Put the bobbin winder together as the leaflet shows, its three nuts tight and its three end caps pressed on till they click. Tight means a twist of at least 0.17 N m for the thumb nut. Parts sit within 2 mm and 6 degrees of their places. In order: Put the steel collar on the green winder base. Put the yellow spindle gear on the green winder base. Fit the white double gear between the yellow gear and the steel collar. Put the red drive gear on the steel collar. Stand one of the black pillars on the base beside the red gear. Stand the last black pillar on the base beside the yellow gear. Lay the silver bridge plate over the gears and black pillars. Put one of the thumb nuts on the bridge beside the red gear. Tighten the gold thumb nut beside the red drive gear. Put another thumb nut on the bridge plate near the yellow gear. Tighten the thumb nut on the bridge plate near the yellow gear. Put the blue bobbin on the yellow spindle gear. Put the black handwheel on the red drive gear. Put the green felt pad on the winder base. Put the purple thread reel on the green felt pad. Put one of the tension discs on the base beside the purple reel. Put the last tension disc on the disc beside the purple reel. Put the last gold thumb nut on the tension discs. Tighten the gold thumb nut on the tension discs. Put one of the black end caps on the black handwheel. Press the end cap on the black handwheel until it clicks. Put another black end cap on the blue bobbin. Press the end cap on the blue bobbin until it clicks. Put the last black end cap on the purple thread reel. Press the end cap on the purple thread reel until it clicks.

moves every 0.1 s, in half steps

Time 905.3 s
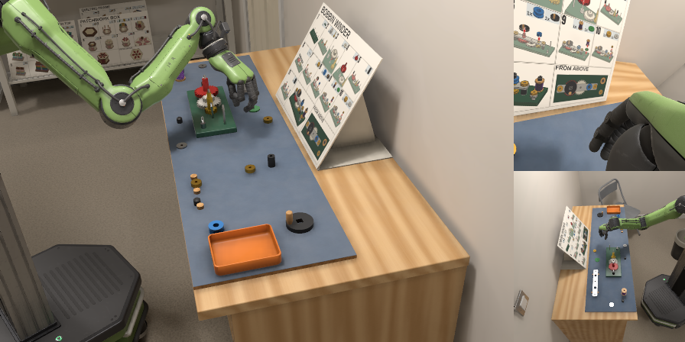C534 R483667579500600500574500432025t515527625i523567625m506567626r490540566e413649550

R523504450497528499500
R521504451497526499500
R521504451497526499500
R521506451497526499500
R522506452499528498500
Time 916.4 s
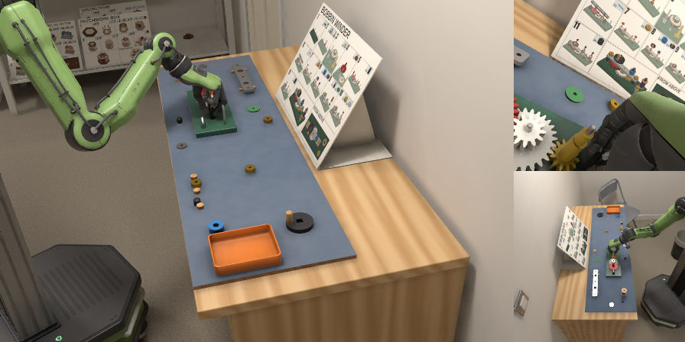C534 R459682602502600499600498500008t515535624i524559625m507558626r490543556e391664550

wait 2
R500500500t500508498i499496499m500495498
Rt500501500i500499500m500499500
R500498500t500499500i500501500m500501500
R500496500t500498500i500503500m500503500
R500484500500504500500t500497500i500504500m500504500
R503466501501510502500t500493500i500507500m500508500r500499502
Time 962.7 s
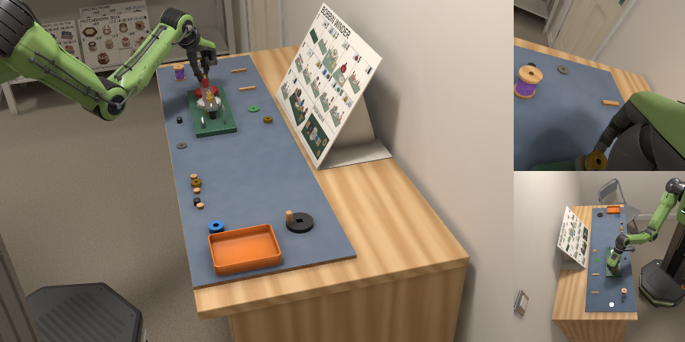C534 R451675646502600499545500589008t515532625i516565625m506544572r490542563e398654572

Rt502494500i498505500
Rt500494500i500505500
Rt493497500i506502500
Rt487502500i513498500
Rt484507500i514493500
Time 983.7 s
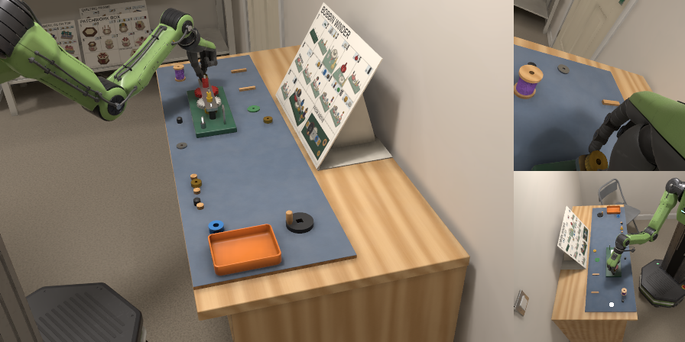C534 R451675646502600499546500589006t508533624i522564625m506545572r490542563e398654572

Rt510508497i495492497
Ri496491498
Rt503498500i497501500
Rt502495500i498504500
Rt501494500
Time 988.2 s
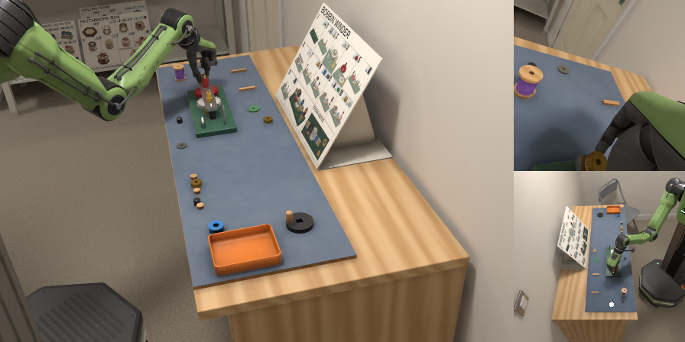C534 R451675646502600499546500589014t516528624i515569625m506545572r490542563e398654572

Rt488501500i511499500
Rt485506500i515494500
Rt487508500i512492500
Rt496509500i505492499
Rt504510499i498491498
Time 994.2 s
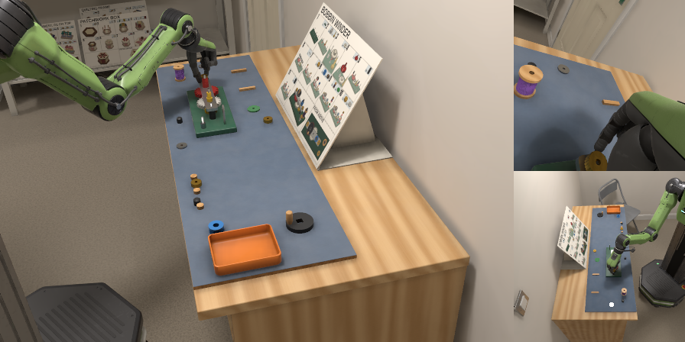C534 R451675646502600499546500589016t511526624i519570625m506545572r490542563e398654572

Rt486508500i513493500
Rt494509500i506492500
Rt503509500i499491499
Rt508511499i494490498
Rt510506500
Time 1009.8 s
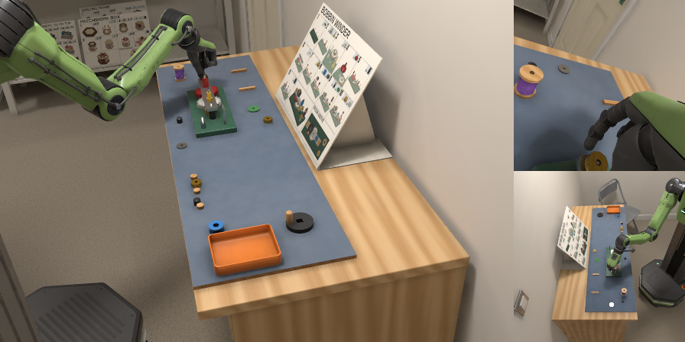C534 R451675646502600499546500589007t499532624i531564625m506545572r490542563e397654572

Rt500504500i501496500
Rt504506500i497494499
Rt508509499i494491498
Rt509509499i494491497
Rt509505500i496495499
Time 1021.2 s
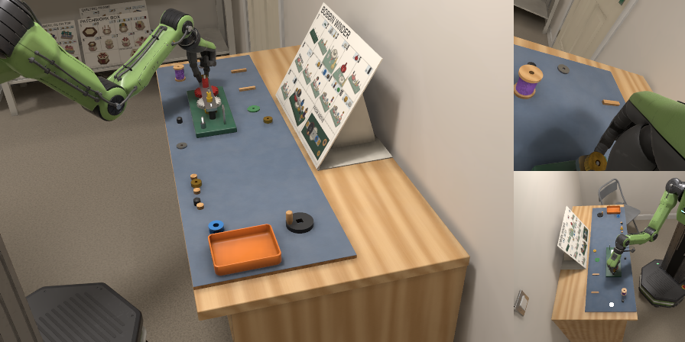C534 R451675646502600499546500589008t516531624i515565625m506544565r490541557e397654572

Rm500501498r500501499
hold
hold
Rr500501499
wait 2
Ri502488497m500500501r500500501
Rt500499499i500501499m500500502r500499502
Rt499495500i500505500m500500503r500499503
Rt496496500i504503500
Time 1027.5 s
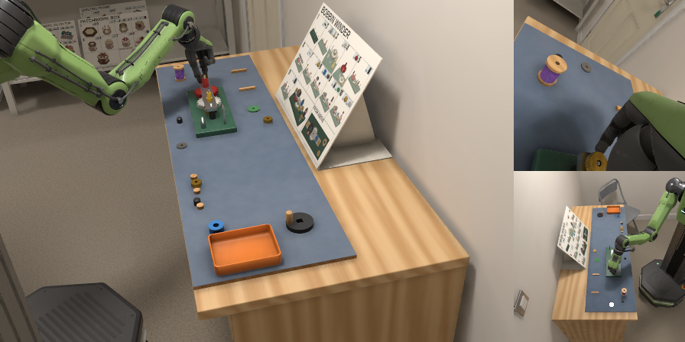C534 R451675646512599490525507597017t515524625i515569626m506543574r490540566e398652575

hold
hold
Rt500506500i500494500
hold
Rt500505500i501493500
Rt500505500i500499499
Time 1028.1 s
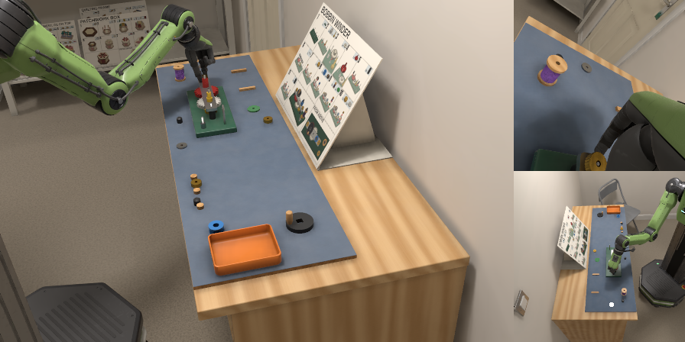C534 R451675646512599490524507597010t515530625i515566626m506543574r490540566e398652575

Rt500501500i500497499
Rt500505499i501491498m500500499
Rt501510496i502485496m500500497r500500497
Rt501514495i503481494
Ri503482495m500500497r500500497
Rm500500497r500500497
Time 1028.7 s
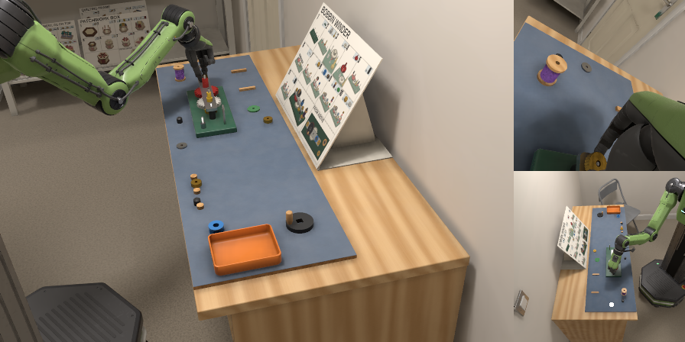C534 R451675646512599490525507597008t516532624i515565626m506544571r490540563e398652575

Ri503483495m500500497
Rm500500497r500500497
hold
Rm500500497r500501497
hold
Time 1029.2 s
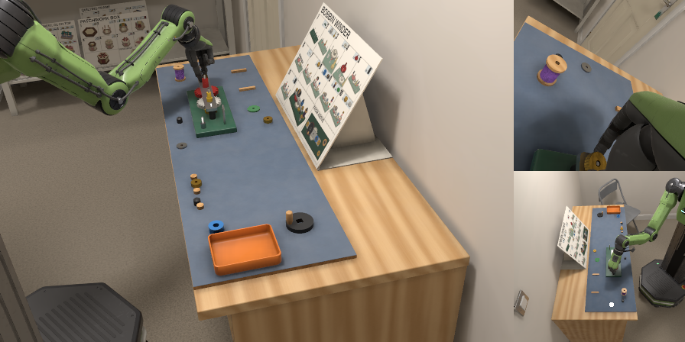C534 R451675646512599490525506597008t516532624i515565626m507544567r490541558e398652575

Rm500500497r500501498
hold
Rm500501498r500501499
hold
hold
Rm500501499r500501499
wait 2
Rt501510497i502490497m500500501r500499501
Rt500497500i500503500m500499502r500499502
Rt499495500i501505500m500499503r500499503
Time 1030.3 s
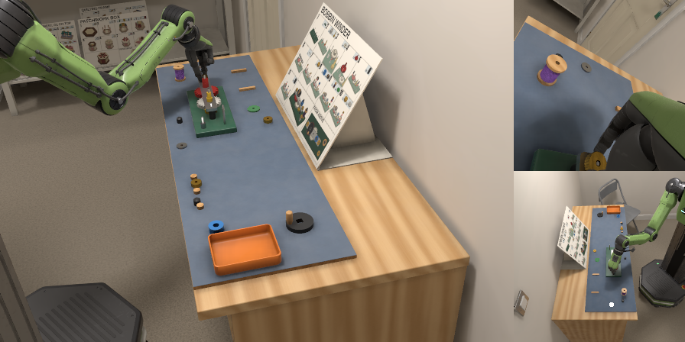C534 R451675646512599490525507597010t516531624i516566626m507545564r490542557e398652575

Rt494496500i505503500m500500503
Rt489500500i510499500r500500502
Rt486505500i513495500m500500502r500500502
Rt490508500i510493500
Rt498509500i503491499m500500502
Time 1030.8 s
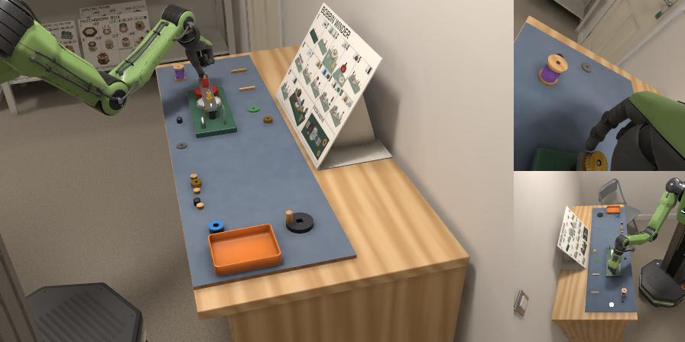C534 R451675646512599490524507597008t501532624i530564626m507545568r490542560e398652575

Rt507512499i496488498r500500501
Rt511514498i492485496
Rt513510499i494489497
Rt513510498i495490496m500500501
Rt513511497i495490496r500500501
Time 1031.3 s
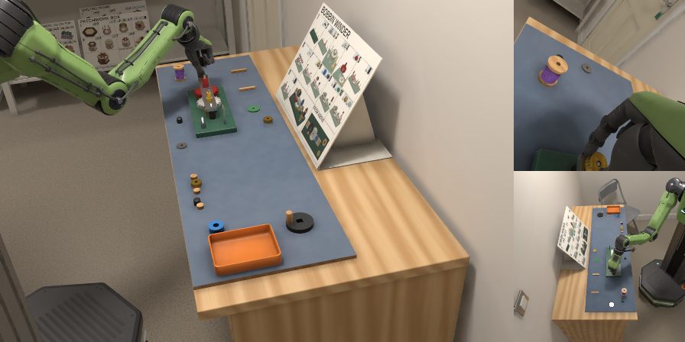C534 R450675646512599490524507597002t504535625i527558626m507545569r490542561e398652575

Rt513512496i494490495
Rt514513496i494490496
Rt514514495i494489495
Rt514515495i495488496
Rt514516495i496487496
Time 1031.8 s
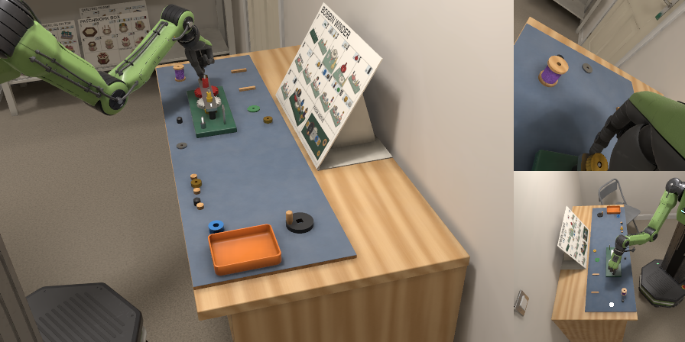C534 R450675646512599490524507597006t506532624i520562626m507545570r490542562e398652575

hold
Rt511499500i497503500
Rt511497500i497505500
Rt510496500i498506500
Rt499497500i501504500
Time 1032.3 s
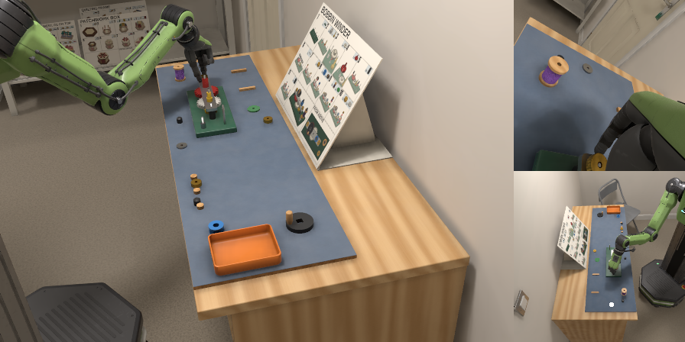C534 R450675646512599490524507597012t517529624i515568626m507545570r490542562e398652575

R504500498t491499500i508500500
Rt485504500i513496500
Rt486507500i513493500
R498500501t494508500i507492499
Rt503511499i499490498
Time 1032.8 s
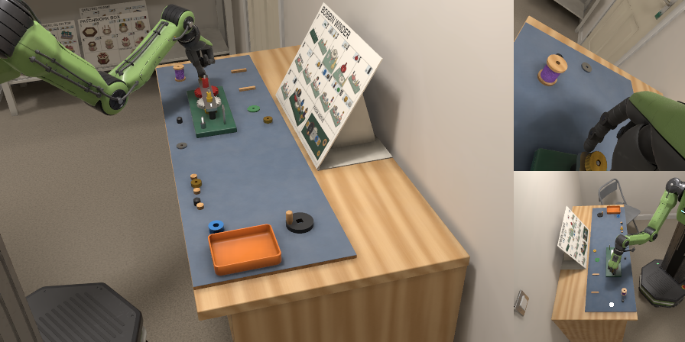C534 R451675646512599490525507597005t501533624i530562626m507545570r490542562e398652575

Rt510514498i493486496
R500500500t511515497i493486495
Rt513510498i495490497
Ri495491497
hold
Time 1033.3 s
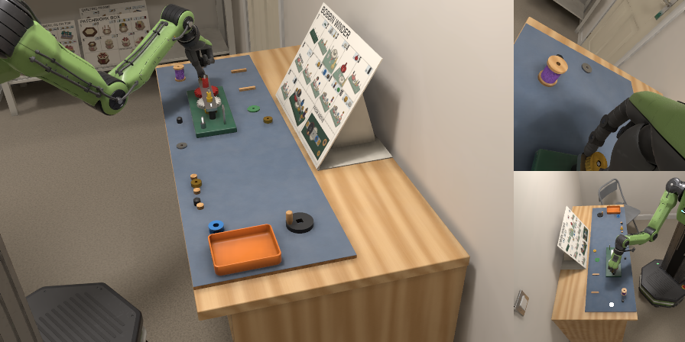C534 R450675646512599490524507597002t504535624i527558626m507545570r490542562e398652575

Rt513512497i495490496
Rt513513496i495490496
Ri495490496
Rt513514495i495489495
Rt513514495
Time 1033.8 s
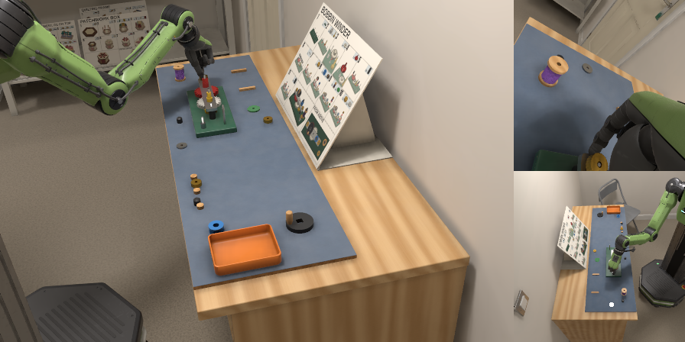C534 R450675646512599490524507597005t505533624i521561626m507545570r490542562e398652575

R504500498i497488496
Rt509511497i499492497
Rt506501500i500502500
Rt505495501i501507501
Ri499507501
Rt505497500i498504500
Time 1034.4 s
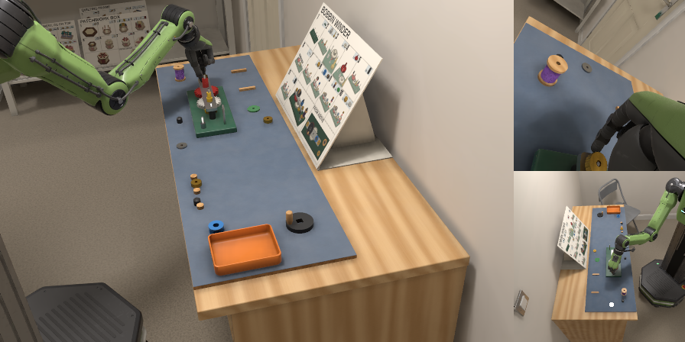C534 R451675646512599490524507597014t511528624i520568626m507545570r490542562e398652575

Rt504498500i496502500
R500500500t504499500i496501500
Rt499500500i501500500
Rt500499500i499499499m500499503r500499502
Rt501499500m500499504r500499504
Ri498499499r500499504
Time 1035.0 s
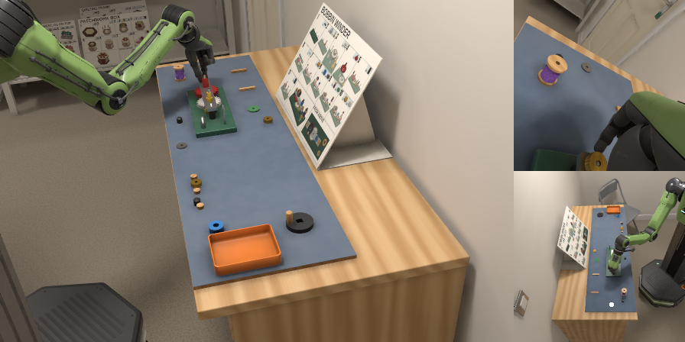C534 R451675646512599490524507597015t514526624i516569626m507544572r490541564e398652575

R500490500501502502500t501498501i499501500
R500470500502506504500
R504446498504510505500t500499500
R508426494504512505500
R517434483503516503500
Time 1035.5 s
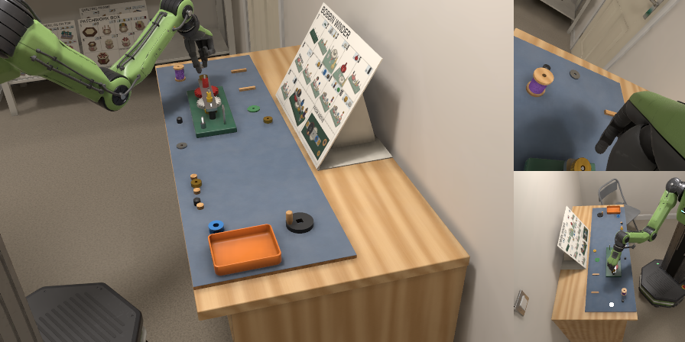C534 R451665646509599492530505595017t515525624i515570626m507544574r490540566e401649577

R529468471503520503500
R536498463502524504500
R539506460502524504500
R540508462501524502500
R540512462503524501500
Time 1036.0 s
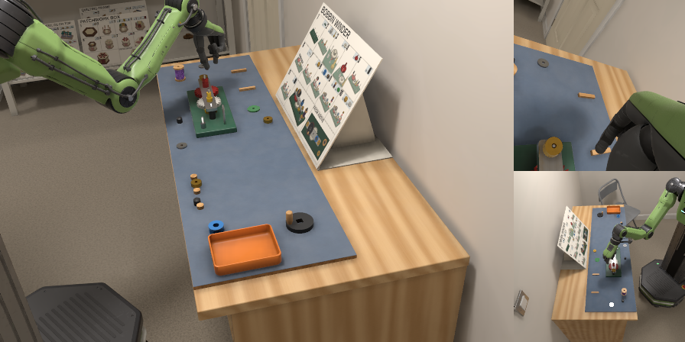C534 R460662637505600492549504587017t515524624i515570626m507544574r490540566e406650572

R540516462503526501500
R539518460503526501500
R539518460503524501500
R539518460503524501500
R539518460503524501500
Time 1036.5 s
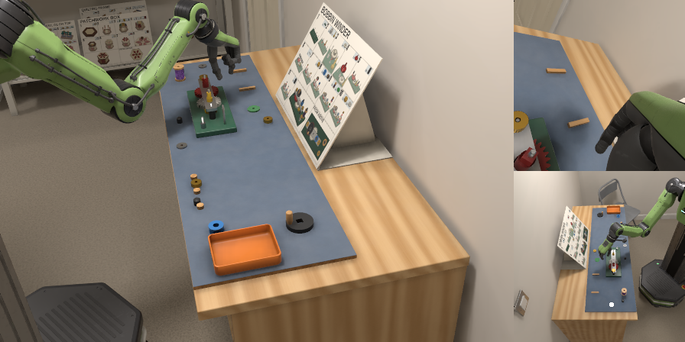C534 R470666627502600494568503574017t515524624i515570626m507544574r490540566e411653563

R539520460503524501500
R539518460503524501500
R539518460503522501500
R539518460502522499500
R539518460502522499500
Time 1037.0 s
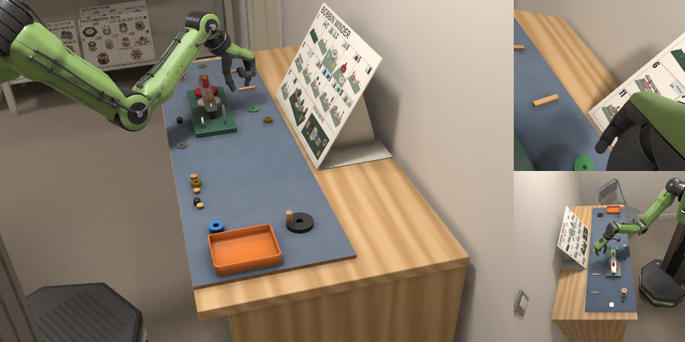C534 R480672617500600497582502558017t515524624i515570626m507544574r490540566e416654555

R539518460503522501500
R539518460504522500500
R539518460504522498500
R539518460504522498500
R538520458503520501500
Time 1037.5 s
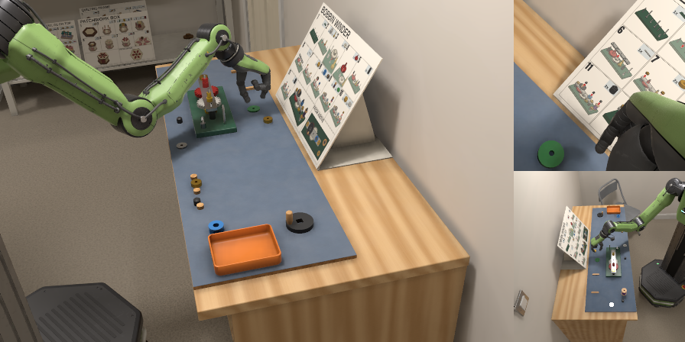C534 R490676607500600500592500540017t515524624i515570626m507544574r490540566e420654547

R540524457500520500500
R534526464500514500500
R522528477500508500500
R510522489500504500500
hold
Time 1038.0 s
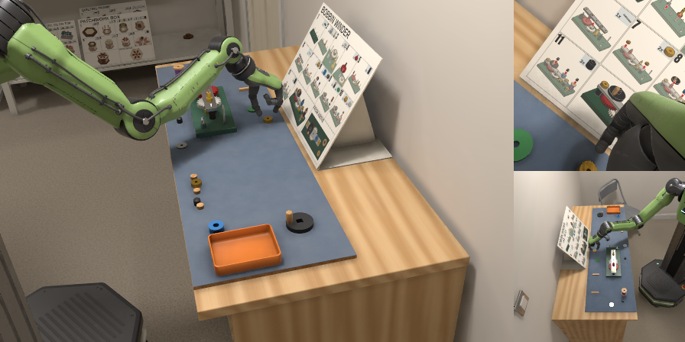C534 R497683599499600500596501529017t515524624i515570626m507544574r490540566e422654543

hold
hold
R499508498t500496500i500504500
R499516498499498498500
R499520498
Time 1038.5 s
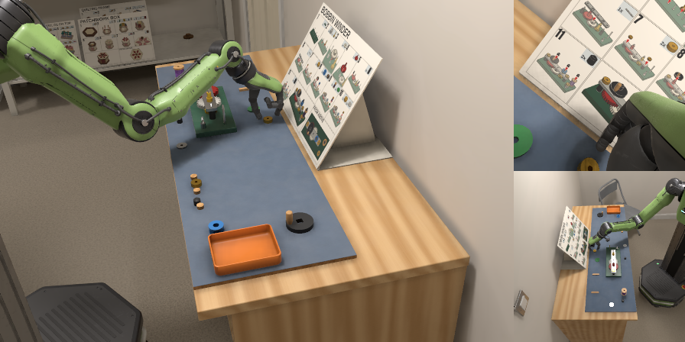C534 R498685599500600500595500530022t515521624i515573626m507544574r490540566e422654542

R500518500
R500516500500500500500
R500510500
hold
hold
R498500501
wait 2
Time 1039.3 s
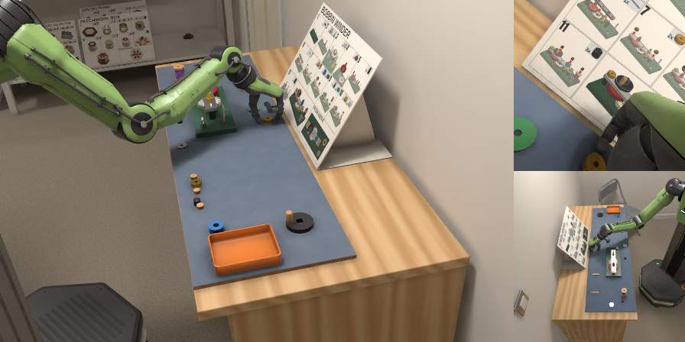C534 R497688599500600500595500530023t515521624i515574626m507544574r490540566e421655542

hold
Rt501506500i500495500
hold
Rt500505500i500494500
Rt500504500i500494500
Rt500504500i500494500
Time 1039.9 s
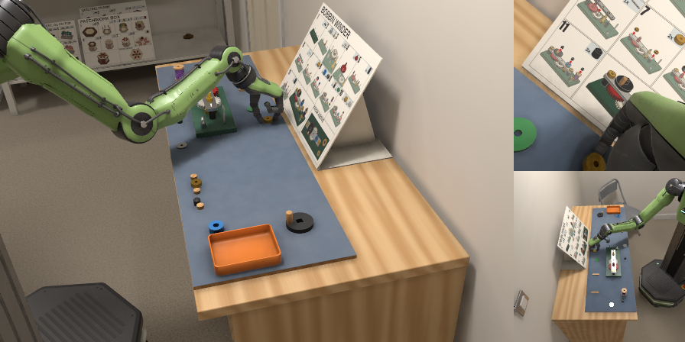C534 R497688599500600500595500530013t515527624i515566626m507544574r490540566e421655542

Rt500504500i500494500
Rt500500499i500498500
Rt500505499i501493498r500500499
Rt501511497i502488496m500500497r500500497
Rt501515496i502486495
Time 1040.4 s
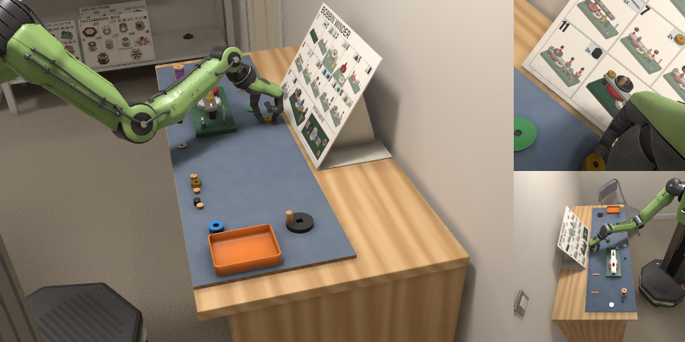C534 R497688599500600500595500530010t515528624i516563625m507544572r490540564e421655542

R500494500m500500497r500500497
R498486501t501515496i502487496m500500497r500500497
R494474501m500500497r500500497
R485466500m500500497r500500497
R468458502500498500500
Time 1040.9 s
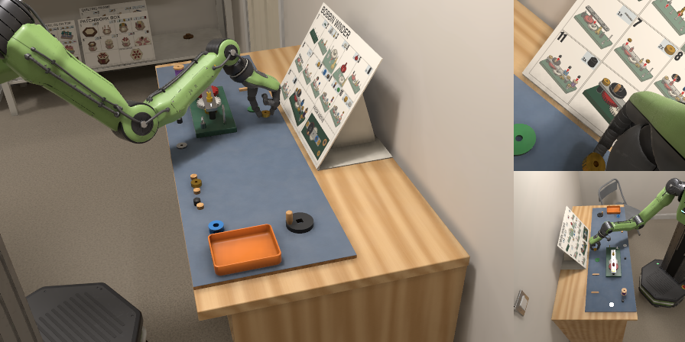C534 R495682599500600500595500530009t515529624i515563625m507544568r490540560e421655542

R443452506500492500500m500500497r500501497
R427450509500488500500
R418456509500486500500m500500497r500501498
R416458510498484501500
R416460508498482501500m500501498r500501499
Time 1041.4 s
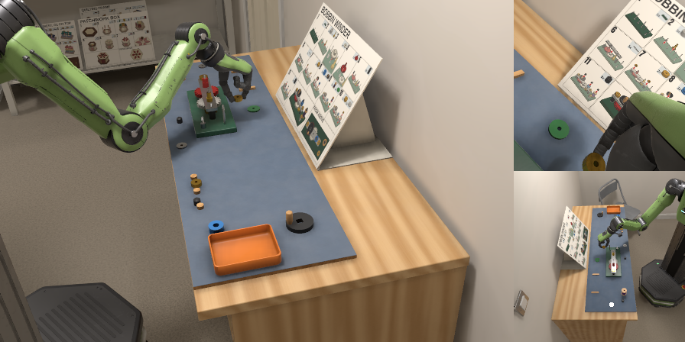C534 R476670600501600500591499541009t515529624i515563625m507544564r490542557e414660541

R416466510498480501500
R419474511498478501500
R434490511499482503500
R459512506501488502500
R479524503
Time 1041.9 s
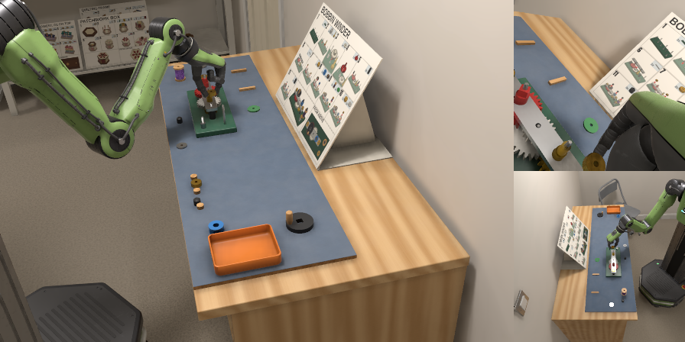C534 R460668602501600500584499554010t515529624i515563625m507545563r490542556e405664542

R492524502500496500500
R497516503
R499508503
hold
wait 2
R500504500498500501500
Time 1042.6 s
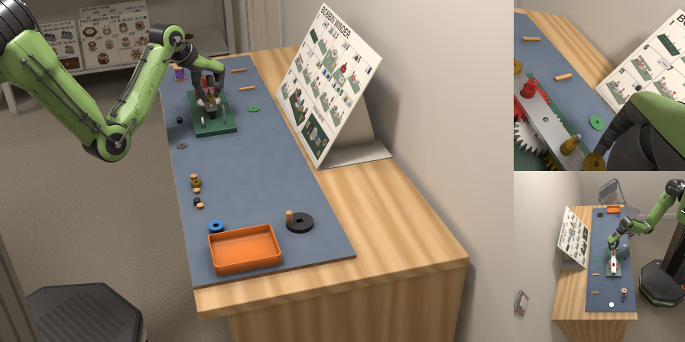C534 R460671602501600500583499555010t515529624i515563625m507545563r490542556e403665541

R502506499496498502500
R500508500
R500510500
R500512500
R500512500
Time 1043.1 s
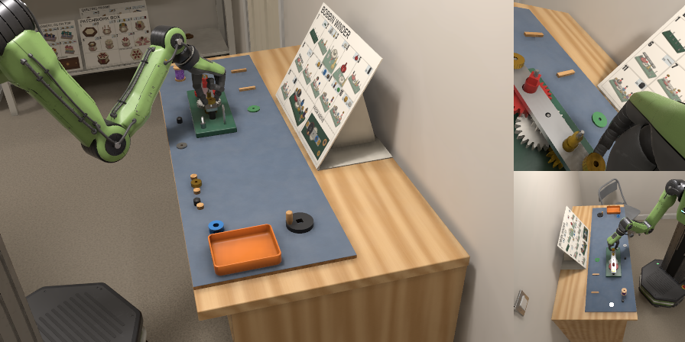C534 R460673602500600499583501556010t515529624i515563625m507545563r490542556e403666541

R500512500
hold
hold
Rt500509498i501491498
Rt500500499i500500499m500500502r500500501
Rt500495500i500505500r500499502
